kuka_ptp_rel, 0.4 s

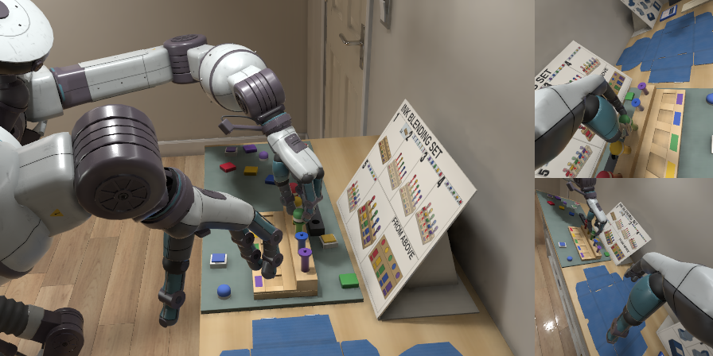R joints 88 112 -34 101 127 -74 -32, 499 -636 291, 0 0 -100, 87 50 0, 119, tips 21 -14 152, 30 130 154, 6 130 155. L joints 130 18 -85 99 76 -61 29, 719 -215 115, 2 -1 -100, -56 83 -2, 8, tips 21 -38 153, 23 -77 154, 9 -56 79. Torso joints 280. Base. Camera 443 -1235 763, 18 86 -48, 98 -22 -3

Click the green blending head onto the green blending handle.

R: PTP_REL {A1 -0.13, A2 -0.12, A3 0.10, A4 -0.08, A5 -0.08, A6 -0.03, A7 0.04}
L: PTP_REL {A1 -0.82, A2 0.17, A3 -0.05, A4 -0.04, A5 -0.24, A6 0.65, A7 -0.26}
L: GRIP(0.0)
L: SET_middle({middle_x 0.0, middle_y 0.0, middle_z -1.2})
